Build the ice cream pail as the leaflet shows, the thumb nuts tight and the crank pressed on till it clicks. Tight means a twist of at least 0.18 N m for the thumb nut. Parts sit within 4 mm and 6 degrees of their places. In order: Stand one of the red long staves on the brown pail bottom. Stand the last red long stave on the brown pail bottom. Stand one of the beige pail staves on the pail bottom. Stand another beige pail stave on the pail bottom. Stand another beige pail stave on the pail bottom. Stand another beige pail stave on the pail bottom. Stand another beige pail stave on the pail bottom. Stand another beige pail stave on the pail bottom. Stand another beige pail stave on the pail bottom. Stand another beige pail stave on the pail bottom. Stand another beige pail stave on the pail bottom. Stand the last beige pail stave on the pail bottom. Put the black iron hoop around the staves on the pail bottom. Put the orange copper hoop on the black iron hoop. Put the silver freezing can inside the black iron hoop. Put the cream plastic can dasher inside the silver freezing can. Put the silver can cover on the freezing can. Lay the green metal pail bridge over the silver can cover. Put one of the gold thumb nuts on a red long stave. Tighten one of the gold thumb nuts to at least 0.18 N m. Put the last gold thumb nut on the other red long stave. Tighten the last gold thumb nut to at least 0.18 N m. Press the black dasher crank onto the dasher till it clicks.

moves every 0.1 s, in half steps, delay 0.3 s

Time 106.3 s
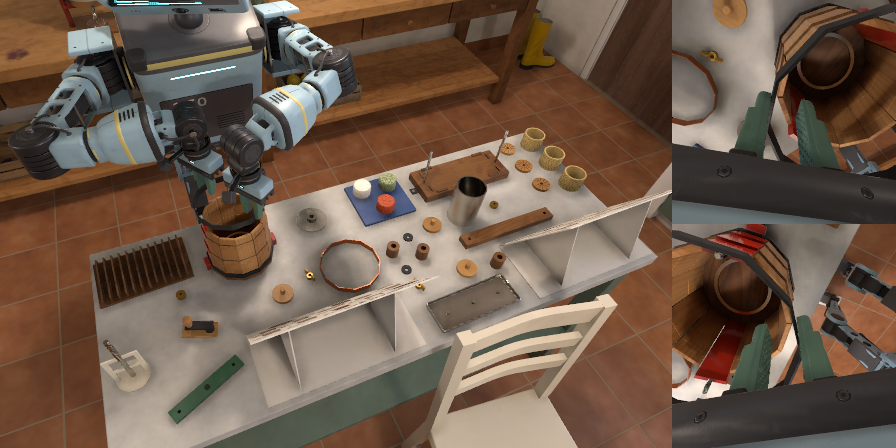C552 R424720450499600500416499554024e351670430 L456719430500600500416501554025e505658489

R504544494 L493548505
R506546493 L493550505
R507546495 L496552506
R507536495 L496542506
R505526496 L495534504
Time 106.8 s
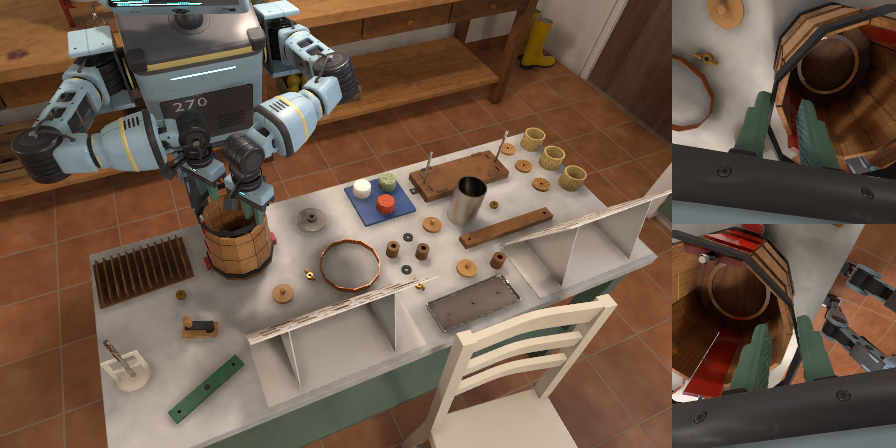C552 R424728450499600500416499554024e350674429 L456727430500600499416501554025e506662489

R505520496 L493526503
R505516496 L491520504e494504496
hold
R505506496 L493504503
hold
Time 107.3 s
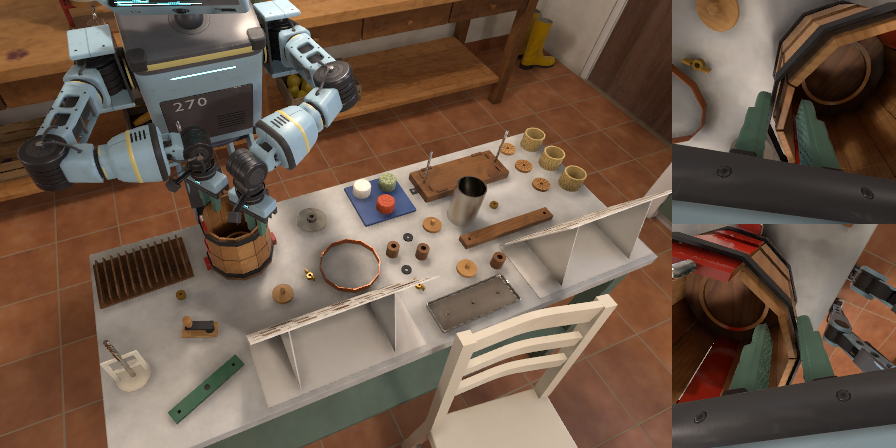C552 R424737450499600500415499553024e351679429 L457737430500600499416501554025e506667488

hold
R503496497 L489496505
R501492497 L489494505
R501498497 L489502505
R503508497 L492514506
